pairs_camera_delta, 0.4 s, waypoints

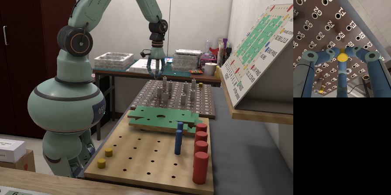R 50 -120 1413, -4 95 32, -8 -32 94, 15, tips 0 -14 145, 13 7 146, -15 9 145. Base. Camera 1311, 3 -95 -32

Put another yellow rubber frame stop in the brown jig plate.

position x=+17 y=-12 z=+83 rotation rx=+0.2 ry=+0.6 rz=-0.3 grip=+7 thumb thumb_x=+0 thumb_y=+27 thumb_z=-17 index index_x=-34 index_y=-18 index_z=-28 middle middle_x=+33 middle_y=-20 middle_z=-28
